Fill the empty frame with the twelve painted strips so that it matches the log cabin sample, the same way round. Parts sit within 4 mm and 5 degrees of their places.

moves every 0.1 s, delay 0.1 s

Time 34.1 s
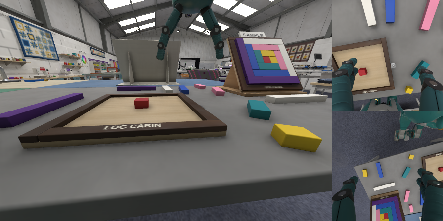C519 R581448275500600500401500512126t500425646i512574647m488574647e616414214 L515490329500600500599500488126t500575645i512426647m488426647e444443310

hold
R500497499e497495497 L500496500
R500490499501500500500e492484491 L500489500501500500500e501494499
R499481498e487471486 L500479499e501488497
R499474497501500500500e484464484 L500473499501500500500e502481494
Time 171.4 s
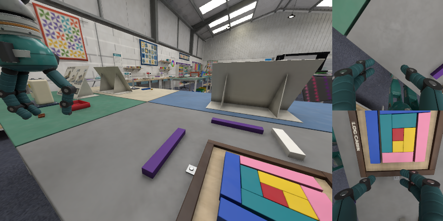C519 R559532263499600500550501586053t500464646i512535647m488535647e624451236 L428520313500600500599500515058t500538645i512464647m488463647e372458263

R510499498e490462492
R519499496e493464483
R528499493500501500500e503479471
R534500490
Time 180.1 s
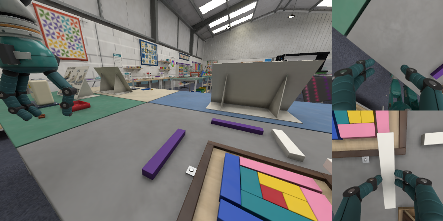C519 R585535277499600500551501586025t500480645i512522647m488522647e628447223 L428521313500600500599500515058t500538645i512464647m488463647e372458263

R471500525500501500500e482497539
R471500525
R473501525
R474500525501500500500
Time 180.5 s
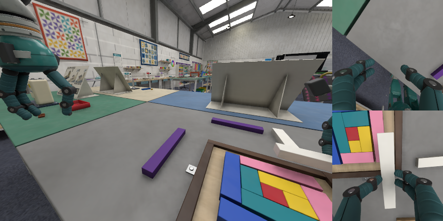C519 R572534288499600499552501586024t500480645i512522647m488522647e621445240 L428521313500600500599500515058t500538645i512464647m488463647e372458263

R475502521
R477502518
R481504516501501500500
R485506512t500510497i500490497m500491497
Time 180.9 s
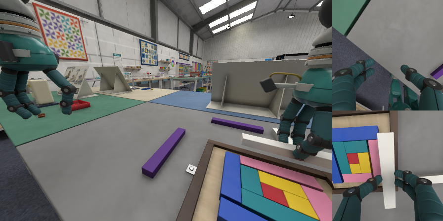C519 R562534298500600499552501586024t500480645i512522647m488522647e613446252 L428520313500600500599500515058t500538645i512464647m488463647e372457263

R492508507
R498510503
R500508500
R500505499
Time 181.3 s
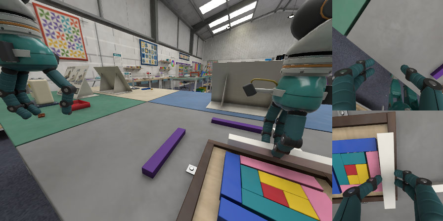C519 R557538301500600500553500585025t500480646i512521647m488521647e609449257 L428520313500600500599500515058t500538645i512464647m488463647e372457263

hold
R500501500
hold
hold
R500501500
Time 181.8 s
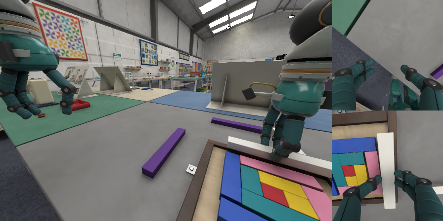C519 R557539301500600500553500585025t500480646i512521647m488521647e609449257 L428520313500600500599500515058t500538645i512464647m488463647e372457263

R500503500
R500504500
R500504500
R499504500500499500500
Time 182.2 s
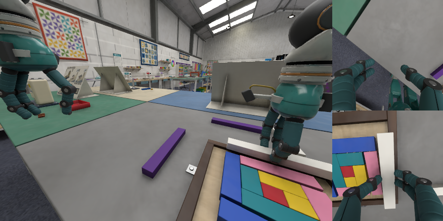C519 R557541301500600500553500585025t500480646i512521647m488521647e609450257 L428520313500600500599500515058t500538645i512464647m488463647e372457263

R499504500
R499503500
R499501499
R499500498
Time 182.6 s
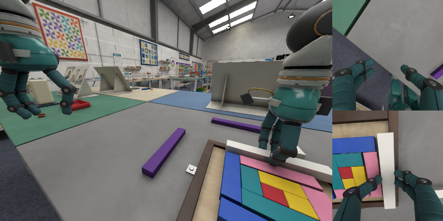C519 R557542301500600500552500586025t500480646i512521647m488521647e609451258 L428520313500600500599500515058t500538645i512464647m488463647e372457263

R499500497e498497500
R499500497
R499500498
R499501498
